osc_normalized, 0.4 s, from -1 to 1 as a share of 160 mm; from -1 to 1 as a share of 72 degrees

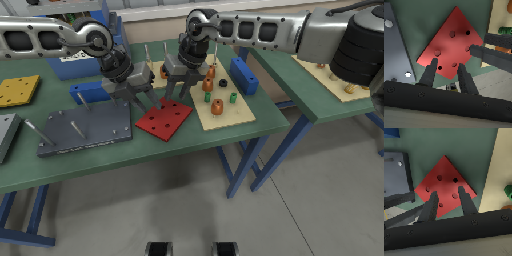R 519 51 58, -3 36 -93, 47 -82 -33, 40. L 469 119 63, 6 -33 -94, -5 -94 33, 40. Base. Head 0 52. Camera 115 0 416, 62 0 -79, 0 -100 0

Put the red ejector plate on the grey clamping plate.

[-0.146, -0.017, 0.013, -0.007, 0.065, -0.451, 0.27, 0.217, 0.058, -0.046, 0.007, 0.052, -0.363, 0.27, 0.000, 0.000, 0.000, 0.000, 0.000]
